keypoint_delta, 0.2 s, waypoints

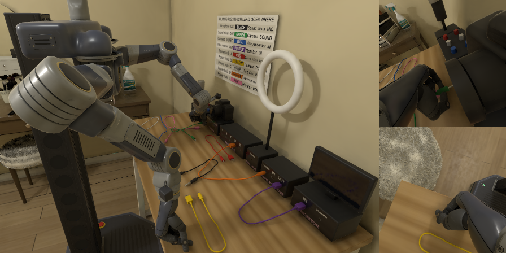R -3 542 422, 69 71 -16, -72 64 -25, 0, tips 30 55 118, 19 39 120, 6 45 63, -10 43 56, -22 42 51. L 73 540 1174, 23 97 11, 42 0 -91, 2, tips 18 -34 106, 19 -57 108, 6 -45 62, -10 -43 56, -22 -42 51. Base. Camera 567, 0 43 91, 100 0 0

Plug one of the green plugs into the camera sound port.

R500500500500500500500500500t492522486i506476482m500500500r499500499l501500501 L504501501498499505502499497t500496498i501506497m500500500r500500500l501501501 B500500500
